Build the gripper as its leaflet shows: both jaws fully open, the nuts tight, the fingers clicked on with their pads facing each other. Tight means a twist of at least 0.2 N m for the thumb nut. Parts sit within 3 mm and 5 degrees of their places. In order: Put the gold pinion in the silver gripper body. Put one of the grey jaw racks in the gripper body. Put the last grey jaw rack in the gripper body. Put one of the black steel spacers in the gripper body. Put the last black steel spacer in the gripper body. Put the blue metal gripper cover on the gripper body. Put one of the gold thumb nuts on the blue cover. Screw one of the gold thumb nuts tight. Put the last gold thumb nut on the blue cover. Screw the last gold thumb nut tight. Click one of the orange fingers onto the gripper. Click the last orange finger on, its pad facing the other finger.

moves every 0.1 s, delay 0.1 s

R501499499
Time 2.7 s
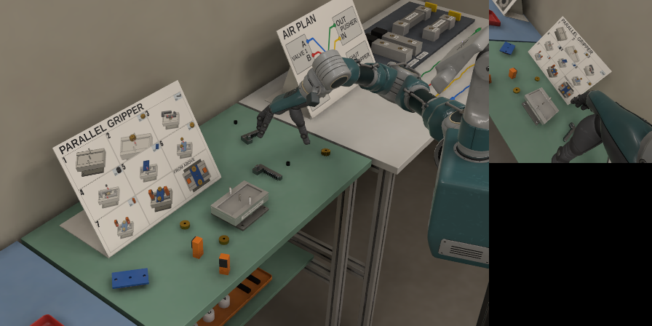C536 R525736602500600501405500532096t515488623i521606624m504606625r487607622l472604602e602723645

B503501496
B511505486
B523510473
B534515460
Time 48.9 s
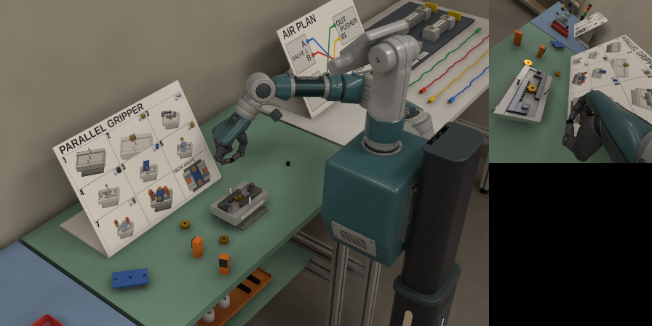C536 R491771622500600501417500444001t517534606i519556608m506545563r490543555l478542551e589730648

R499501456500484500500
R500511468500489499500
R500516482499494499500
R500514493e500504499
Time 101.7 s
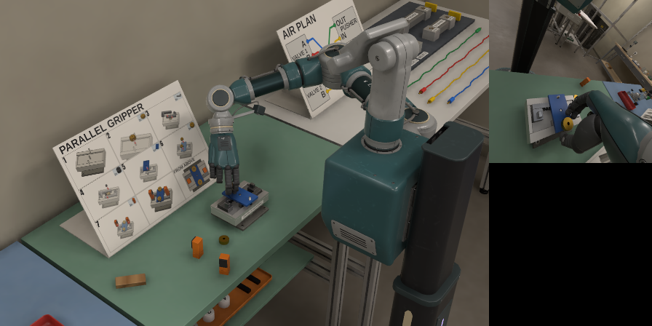C536 R491773602499600500523500403034t515522625i523571625m506571626r490540566l478539560e558709642

R500500499501445500500e461496476
R500500500502454500500
R500499500502466500500
R500500500502481500500
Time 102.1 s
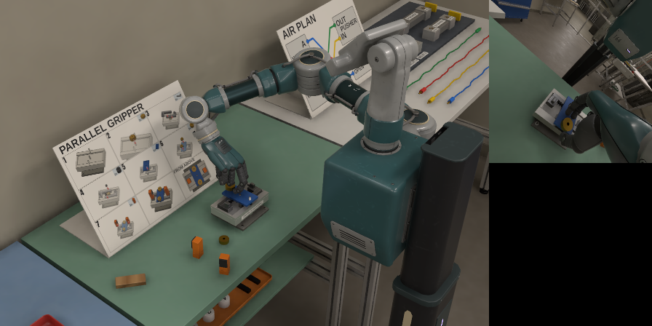C536 R491772602499600498585500447034t515522625i523571625m506571626r490540566l478539560e543708633

R500500500501493500500
hold
R500500499501500500500
hold
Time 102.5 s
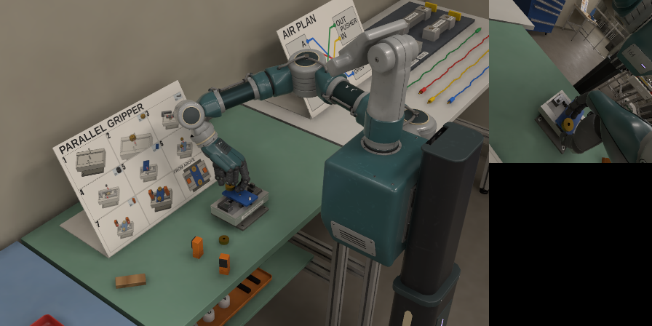C536 R491772602500600499593500462034t515522625i523571625m506571626r490540566l478539560e541708632

hold
hold
Rt500506500i500495500m500495500
R500500498
Rt500506500i500495500m500494500
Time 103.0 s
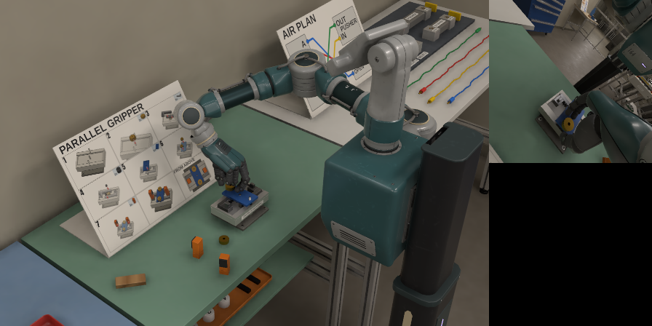C536 R491773602500600499593500462031t515524625i523570625m506570626r490540566l478539560e540707632

Rt500505500i500495500m500494500
Rt500505500i500495500m500494500
R501500499t500500499i500495500m500499500
Rt500506498i500498499m500497498
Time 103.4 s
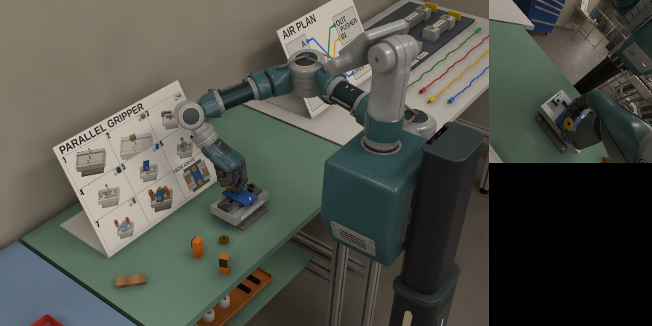C536 R491773602500600499593500462020t515529625i524563626m506564626r490540566l478539560e540707631

R500500499500502500500t501515496i499495498m500493497r500500498l501500498
R500500499500512500500t502521494i499493497m500490496r500500497
R500500499500524500500r500500497l501501497e511501508
R501500499500539500500i499492497r500500497
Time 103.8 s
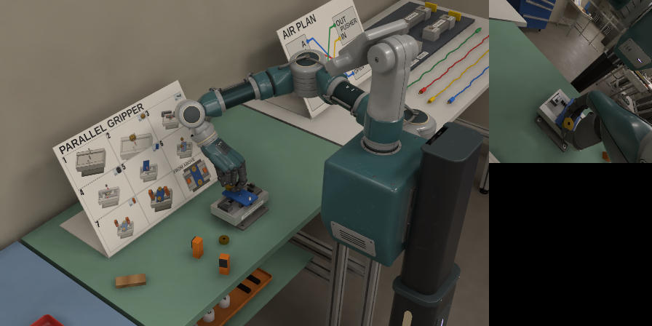C536 R491773602500600499587500452017t515530624i524562625m506563626r490540564l479539558e541708632

R501500498500550500500t502520494m499489496r500500497l501500498e530504520
R501500499500555500500t503522492i498491497m499488495r500500497l500500498
R500500499500556500500r500500497l500500498e544499522
R500500499499557501500r500501497l500500498e547495520
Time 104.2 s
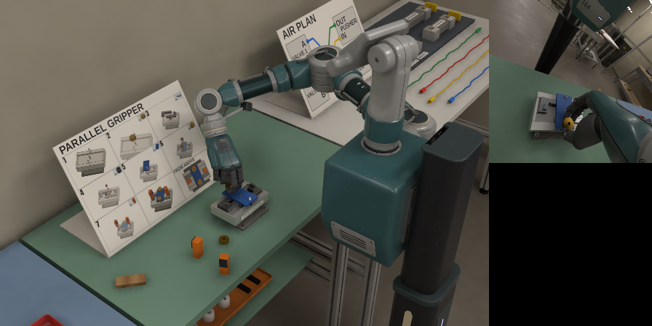C536 R491773602500600501533501406017t515531624i524562625m506563626r490540560l479540555e554709640

R500500499499557501500t503521493i498490497l500501498
R500499499500555501500e543487512
R499500499500552500500r500501498l500501498
R499500499500543501500e521470501
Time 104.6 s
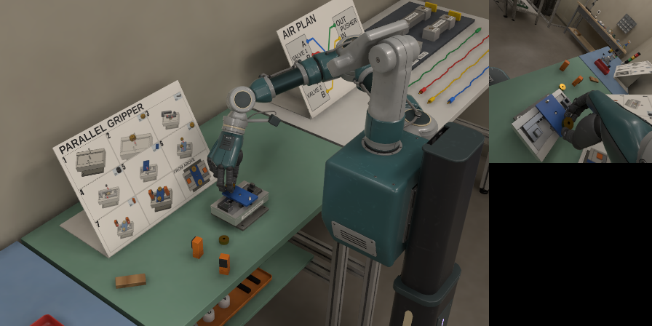C536 R491773602500600501453501412017t516531624i524563625m506563626r490541558l478541552e572705647

R499499499500533501500
R499499499500528501500t501521493r499502499l500501499
R499499500500526501500e498466491
R500499500500525500500e495467490
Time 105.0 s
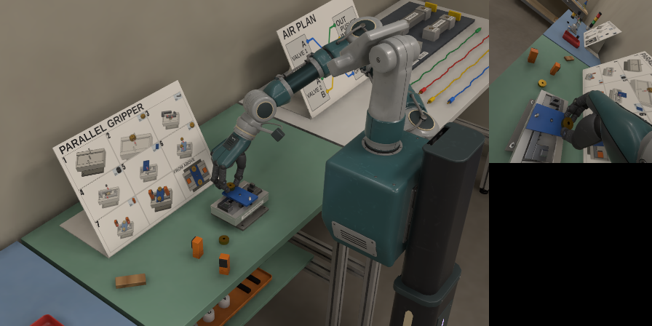C536 R491773601500600500417500445017t517531624i524563625m506562625r490543556l478542551e578692646

R500500499500524499500e497485495
R500500499500523500500e504506503
R500500499501523500500t499515495i499493498m500493497e505519507
R500500499501523500500
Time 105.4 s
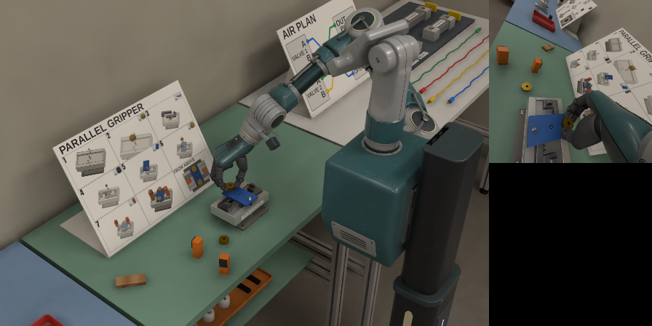C536 R491773601500600500403500477017t517531624i524563625m506562625r490543556l478542551e577686644

R500500499500529500500t499515495
R499500499500539500500
R499500499500547500500i498492498m500492497e471509495
R499500500500552500500t500518494i498491497m500491496
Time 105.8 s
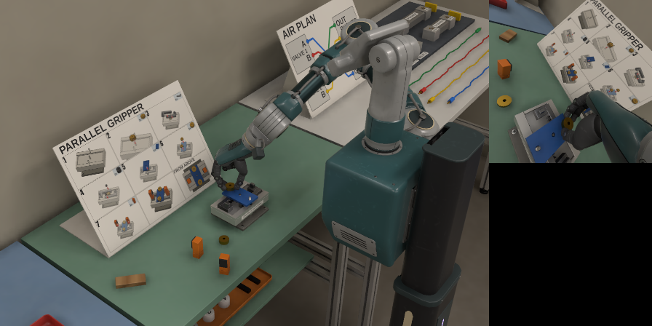C536 R491773601501600500403501526017t515530624i524562625m506563625r490543556l478542551e575694646

R499500500500555499500t501520493i498491497m500490496e452503483
R499500500501557499500t502522493i498491497m499490496
R500500500501554499500e454505478
R501500500501543499500
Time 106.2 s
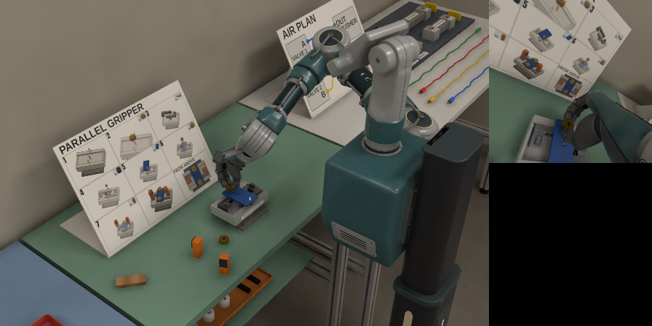C536 R490773602500600500452500587017t514530624i523561625m506562625r490543556l478542551e556696640

R501499500501530499500
R501499499500515499500
hold
hold
